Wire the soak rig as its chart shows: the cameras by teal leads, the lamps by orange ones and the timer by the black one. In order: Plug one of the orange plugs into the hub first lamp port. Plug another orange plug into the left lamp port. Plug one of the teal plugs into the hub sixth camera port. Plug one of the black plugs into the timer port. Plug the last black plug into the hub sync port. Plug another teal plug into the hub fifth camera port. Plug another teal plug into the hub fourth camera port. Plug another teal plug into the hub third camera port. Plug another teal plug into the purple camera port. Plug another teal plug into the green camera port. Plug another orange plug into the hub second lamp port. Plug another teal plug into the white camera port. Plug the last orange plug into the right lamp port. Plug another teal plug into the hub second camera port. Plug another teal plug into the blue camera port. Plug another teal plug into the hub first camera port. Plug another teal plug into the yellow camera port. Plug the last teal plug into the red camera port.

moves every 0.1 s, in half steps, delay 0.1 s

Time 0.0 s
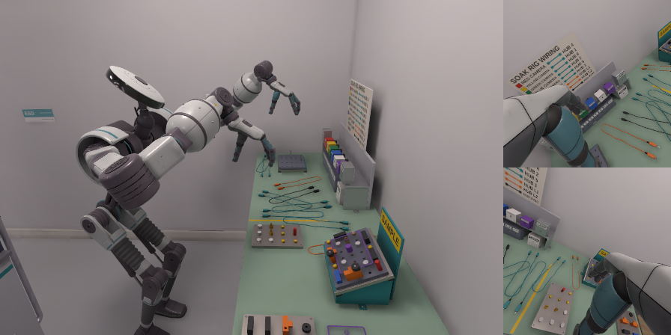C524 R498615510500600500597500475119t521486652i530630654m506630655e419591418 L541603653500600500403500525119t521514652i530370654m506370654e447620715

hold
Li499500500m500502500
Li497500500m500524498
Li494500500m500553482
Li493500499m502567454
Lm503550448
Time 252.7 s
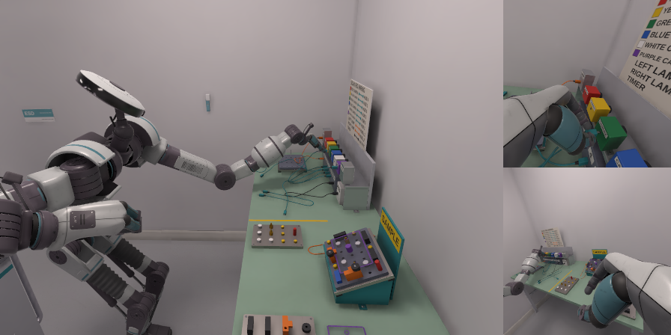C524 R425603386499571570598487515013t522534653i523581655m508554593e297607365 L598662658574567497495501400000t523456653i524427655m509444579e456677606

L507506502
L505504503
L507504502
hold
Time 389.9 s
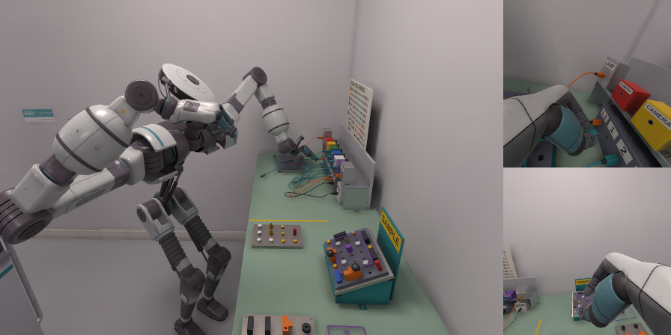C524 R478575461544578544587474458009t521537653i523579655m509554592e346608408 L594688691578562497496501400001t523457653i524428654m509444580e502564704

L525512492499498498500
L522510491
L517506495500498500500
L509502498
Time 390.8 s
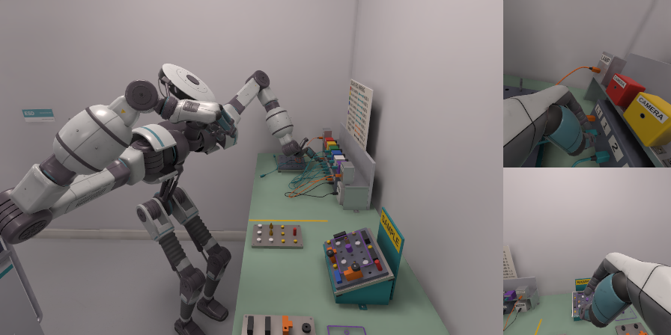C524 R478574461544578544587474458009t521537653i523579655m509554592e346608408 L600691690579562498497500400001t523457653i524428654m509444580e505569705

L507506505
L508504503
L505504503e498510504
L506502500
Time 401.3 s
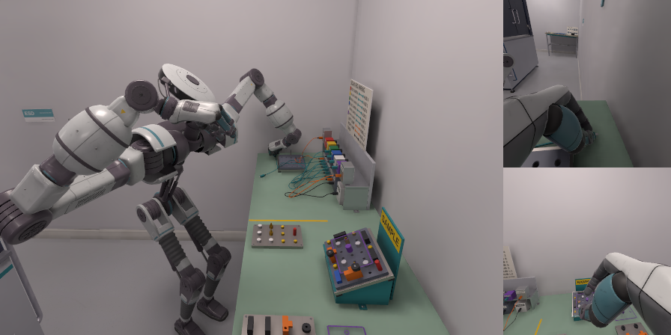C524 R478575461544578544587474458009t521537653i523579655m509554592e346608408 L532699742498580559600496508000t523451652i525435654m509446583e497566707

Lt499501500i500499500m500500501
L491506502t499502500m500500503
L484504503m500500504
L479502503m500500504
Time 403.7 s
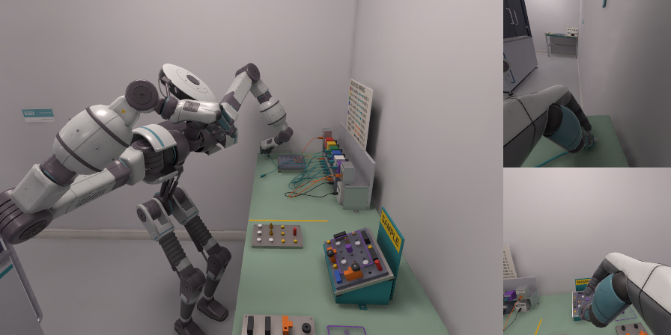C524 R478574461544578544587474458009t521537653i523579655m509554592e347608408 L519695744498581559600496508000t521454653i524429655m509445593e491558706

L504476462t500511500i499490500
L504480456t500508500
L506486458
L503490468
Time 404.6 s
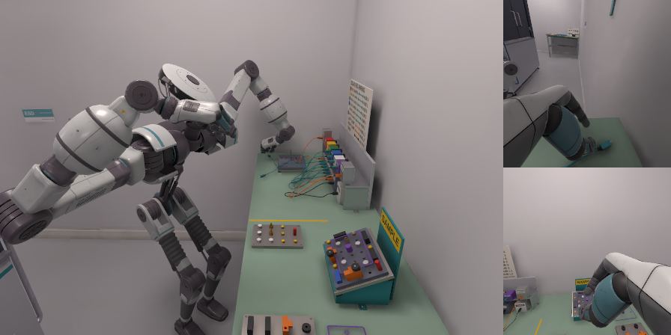C524 R478574461544578544587474458009t521537653i523579655m509554592e347608408 L520690733498581559600496508012t521465653i523419655m509445593e490554704

L501502504503496500500
L506510513506488500500
L511516522507482502500
L512518526508480501500
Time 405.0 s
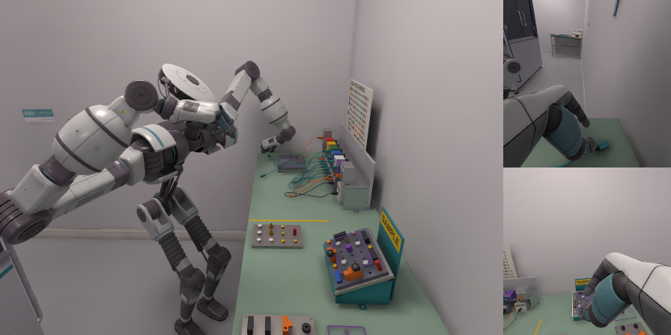C524 R478575461544578544587474458009t521537653i523579655m509554592e347608408 L521691734495579561599496513012t521465653i523419655m509445593e491555704

L512518526508478501500
L511520525510478502500e525540510
L510520523508478503500
L511522522508480503500
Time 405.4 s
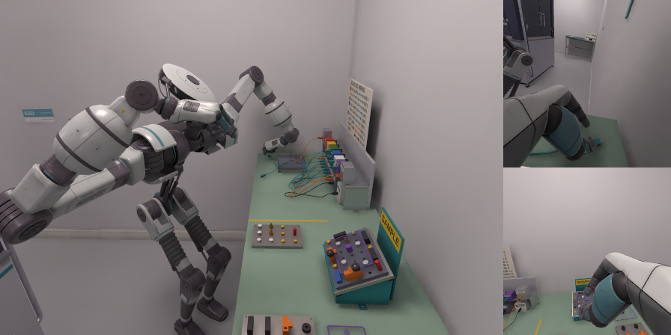C524 R478574461544578544587474458009t521537653i523579655m509554592e346608408 L522694740484575564596496528012t521465653i523419655m509445593e497562706

L510522520507484502500
L506526513506490500500
L499526508
L497526503
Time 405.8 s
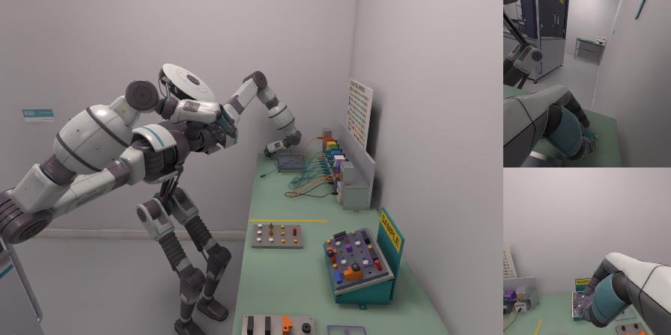C524 R479575461544578544587474458009t521537653i523579655m509554592e346608408 L524698743477572565593496537012t521465653i523419655m509445593e502570707

L498520501
L502516499i499499500
hold
Li498497500
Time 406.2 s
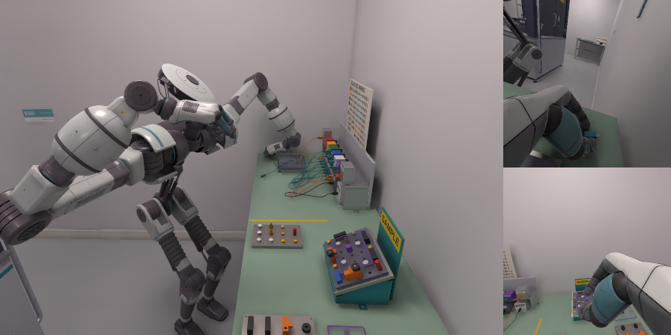C524 R478575460544578544587474458009t521537653i523579655m509554592e346608408 L523701743476571566593496538012t522466653i524421655m509445593e503572707

hold
L504512502t499498500i499500500
L507508499t499495500i499503501
L510502496t499495500
Lt499495500i500505500
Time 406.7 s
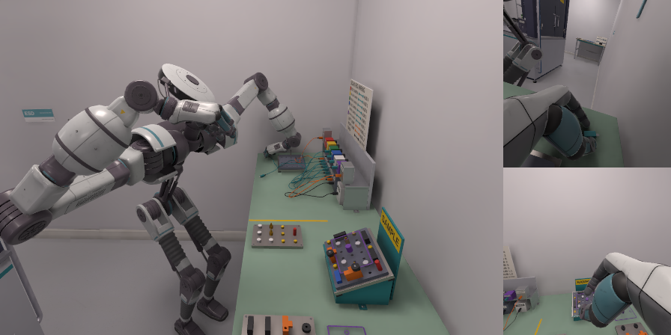C524 R478575461544578544587474458009t521537653i523579655m509554592e346608408 L523701743476571566593496537011t522464653i524420655m509445593e503572707

Lt499495500i500507500
L503506500t500495500i501507500
Lt499495500i500507500
Lt499494499i501508499
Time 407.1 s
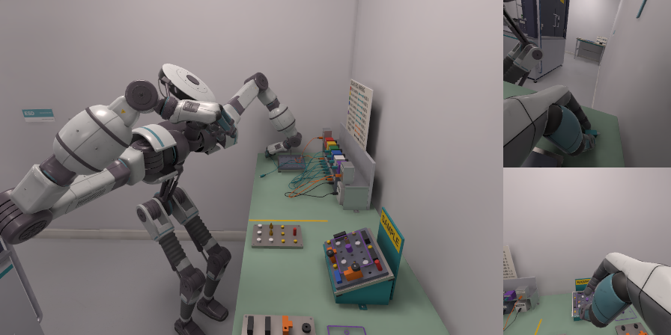C524 R478575461544578544587474458009t521537653i523579655m509554592e346608408 L524701743477572566593496538002t522458654i524426656m509445593e503572707

Li501507497m500500499
Lt500489496i502512495m500501496
Lt500485495i502516494
Lm500500496
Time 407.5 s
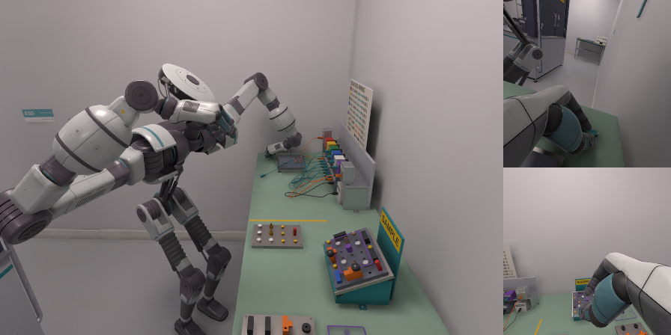C524 R478575461544578544587474458009t521537653i523579655m509554592e346608408 L524701743477572566593495537000t523457654i524429655m509445592e503572707

Lm500500496
Lm500500496
hold
Lm500500496
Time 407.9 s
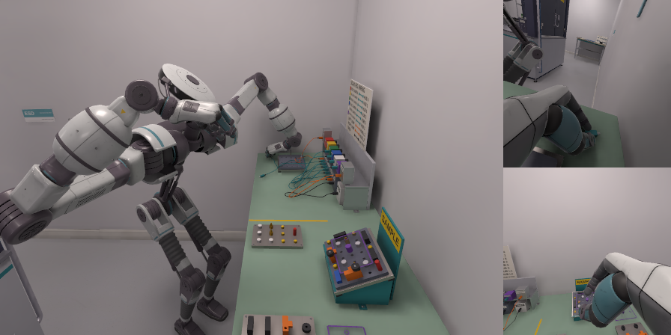C524 R478575461544578544587474458009t521537653i523579655m509554592e346608408 L524701743477572566593495538000t523457654i524430655m509446587e503572707

L502498499
L503486495m500500496
L506468489500502500500t500488496i502512496m500500496
L511448482501504502500t501492497i502508497
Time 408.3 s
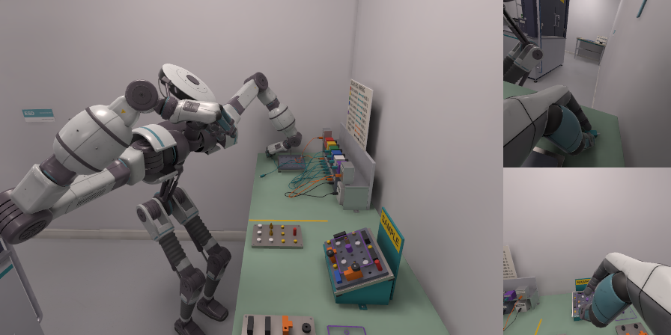C524 R478575461544578544587474458009t521537653i523579655m509554592e346608408 L525700742477572565593496537000t522457653i524429655m509446582e503571707

L518430478507508502500t501493498i501507498m500499498
L532414479513512502500t501492498e485462489
L545410484518518503500t501490497i501509497e489464488
L554418492521526503500t501489497i501511497m500499500
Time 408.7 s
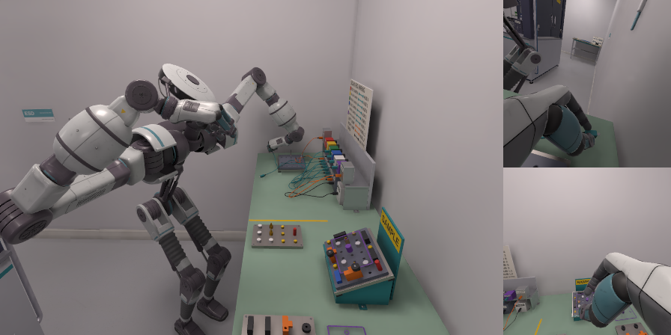C524 R478575461544578544587474458009t521537653i523579655m509554592e347608408 L529686739480569570595495532000t521457653i524429655m509445579e500564705

L557432498524530503500t501488497i502512496
L557446501525532502500t502487496i502513495
L552456502526534499500t502485496i502515495
L549464502521536497500t502485495
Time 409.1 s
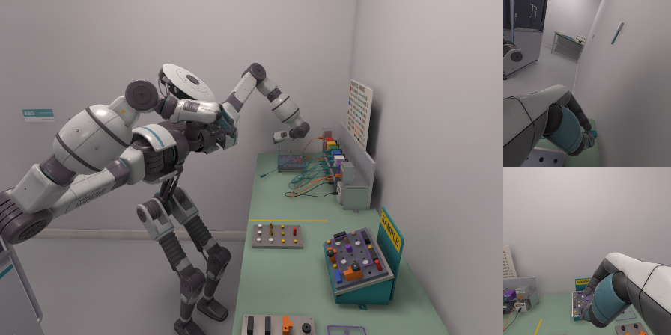C524 R478575461544578544587474458009t521537653i523579655m509554592e346608408 L539673738491559580599493515000t521457653i524429655m509444579e501558702

L548470500520536496500
L546474497517536495500
L542478493517538495500
L539478490514540495500t502488497i502513496m500500499e498482489
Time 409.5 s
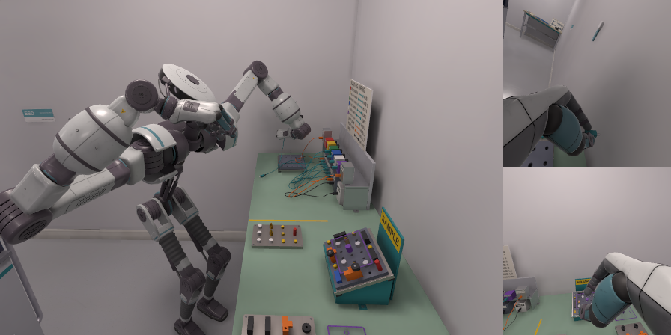C524 R478575461544578544587474458009t521537653i523579655m509554592e346608408 L551664739516546587599491487000t521457653i524429655m509444579e503555698

L536482484510540496500t502486496i502514495
L532484479506540498500t502488496i502513495
L530486474503540497500t502486496i502514495
L526486466502540499500t502487496i502512496
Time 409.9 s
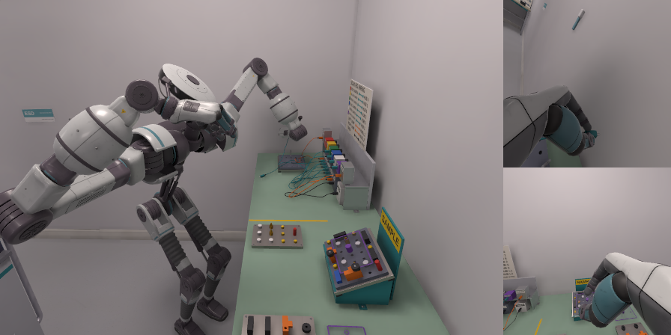C524 R478575461544578544587474458009t521537653i523579655m509554592e347608408 L559660737538539584592491463000t521457653i524429655m509444578e503550696

L522486459498540501500t502486496i502513496e478468487
L518486454497540505500t503485495i503514495e472464487
L516488451495540507500e472464487
L516488449495540510500e474462483
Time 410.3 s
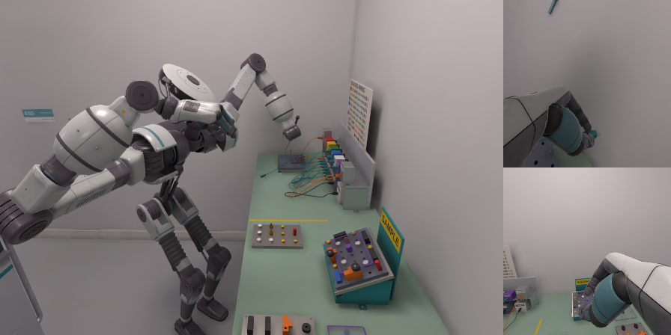C524 R479575461544578544587474458009t521537653i523579655m509554592e347608408 L566657728561540568577491436000t521457653i524429655m509444578e499544693

L516488443494540511500t502486496e473462481
L515490441493538514500e473464481
L515490439493538514500e473464481
L515494439495538515500e476468481
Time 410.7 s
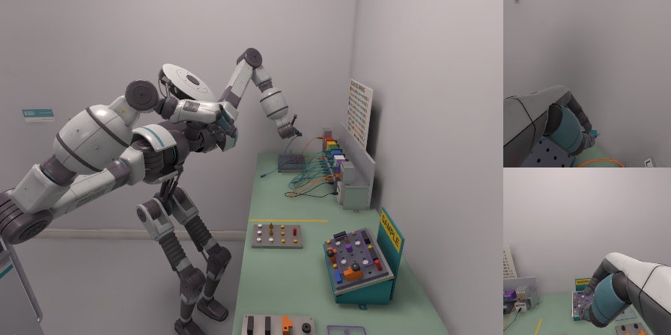C524 R478574461544578544587474458009t521537653i523579655m509554592e347608408 L570655716574547548557494418000t522457653i525429655m509444578e494537689

L515494436496538517500e479468479
L518496436497536518500e481470479
L521498433497536518500e486474478
L526502432497536518500e493476477
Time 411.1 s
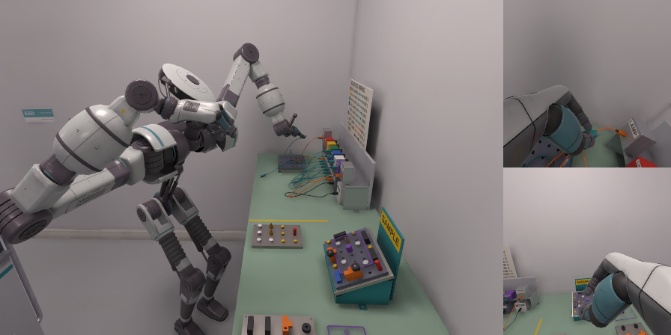C524 R478574461544578544587474458009t521537653i523579655m509554592e346608408 L574655702578557527535497406000t522457653i526429655m509444578e490530685

L531504433499536520500t503485495i501514495e501480477
L541508435502536520500e511486479
L548514442502534517500e521496484
L551520455501528513500e527506492
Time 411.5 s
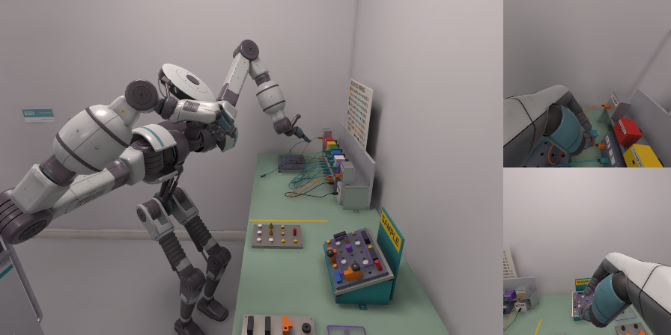C524 R478574461544578544587474458009t521537653i523579655m509554592e347608408 L581656687573567508511499401000t522457653i524429655m509444578e491527681

L549520470499520508500e528512499
L538516485501514504500e522514504
L524510494e512512505
L510504499
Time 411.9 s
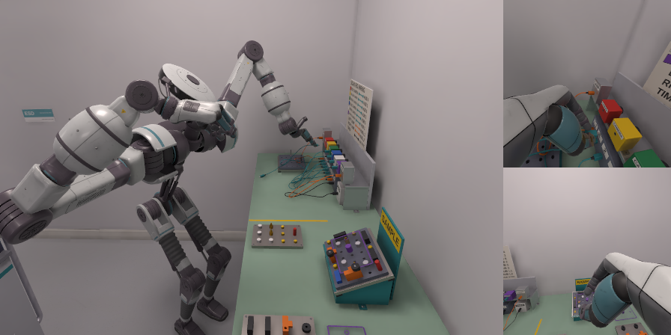C524 R479575461544578544587474458009t521537653i523579655m509554592e346608408 L590660680569573498496501400000t522457653i524429655m509444578e497528680

Lt503490497i502510497
Lt503494498i501506498
Lm500500501
Lt501493498
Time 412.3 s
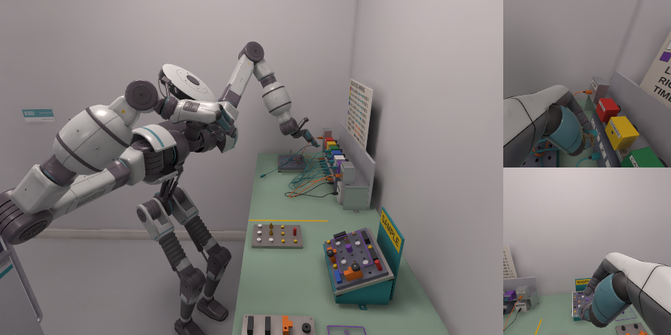C524 R478574461544578544587474458009t521537653i523579655m509554592e347608408 L591660680569572497495501400000t523457653i525429655m509444578e497529680

hold
hold
L511500498500498500500
L522502494499494498500
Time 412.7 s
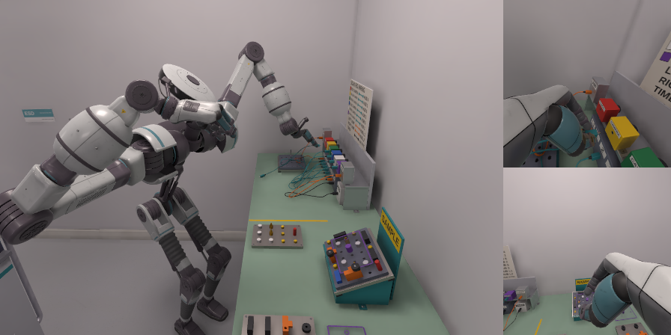C524 R478575461544578544587474458009t521537653i523579655m509554592e347608408 L591661680569572497495501400001t523457653i524428655m509444579e498529680

L530504492499492498500
L530504492500492500500
L527502495500494500500
L520502496500496500500e518512503
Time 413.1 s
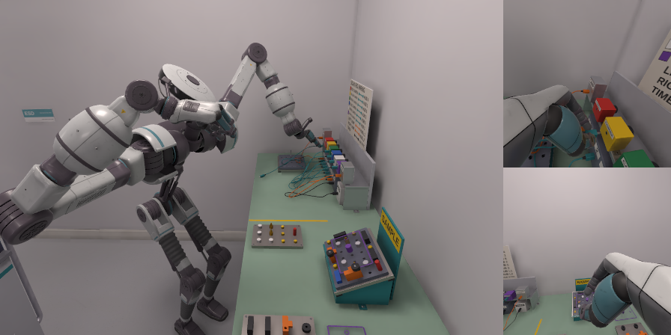C524 R478575461544578544587474458009t521537653i523579655m509554592e347608408 L597661679569572500500500400001t523457653i524428655m509444579e502531679

L511500498
L504500502502498499500
hold
hold
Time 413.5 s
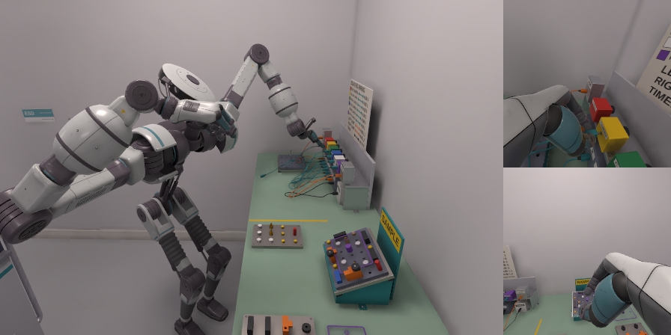C524 R478574461544578544587474458009t521537653i523579655m509554592e346608408 L599661679570572502502500400001t523457653i524428655m509444579e505533679

hold
L503500497498500501500
L504502499500502503500
L506504500
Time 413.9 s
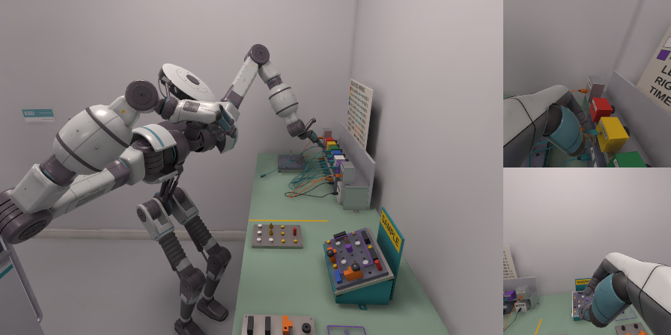C524 R478575461544578544587474458009t521537653i523579655m509554592e346608408 L600661678569572502502500400001t523457653i524428655m509444579e505533679

L507506502
L508506503
L507504505t499493498i501507498m500500501
L505502503
